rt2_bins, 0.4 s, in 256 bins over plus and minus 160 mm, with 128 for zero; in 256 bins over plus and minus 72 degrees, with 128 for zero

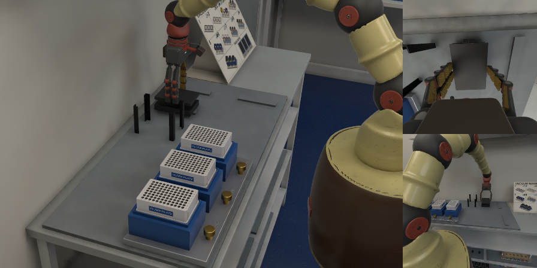R 630 -409 939, 0 0 -100, -25 -97 0, 89. Base. Camera 443 1133 1752, 5 -84 -53, -100 -8 3

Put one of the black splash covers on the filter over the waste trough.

0 128 129 133 128 128 128 95 128 128 128
